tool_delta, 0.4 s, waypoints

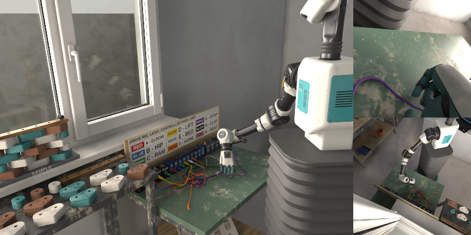R 260 786 1386, 3 100 -1, -7 0 -100, 12, tips 18 28 106, 17 66 108, 7 44 74, -10 40 66, -21 39 59. Base. Camera 783, -1 30 95, 100 4 0

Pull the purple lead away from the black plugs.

R500499503500500500495t500505500i501495500m500500500r500500500l500500499 B500500500
